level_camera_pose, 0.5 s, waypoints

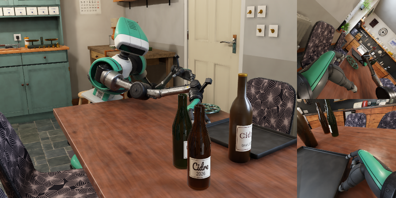R 220 469 1316, 37 74 -56, -80 -5 -59, 65, tips 7 -10 122, 20 97 127, 6 43 73, -10 40 65, -21 39 59. L 205 367 1959, -38 13 -91, -92 3 39, 96, tips 15 12 123, 21 -106 124, 4 -106 125, -13 -107 122, -28 -104 102. Camera 1238, -1 25 97, 100 3 0
R555617579537574444420495441065t500500500i500500500m500500500r500500500l500500500 L551592740462513409408503539096t500500500i500500500m500500500r500500500l500500500

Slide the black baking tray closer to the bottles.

R554618579537574444416501446062t508504502i495502499l499500499
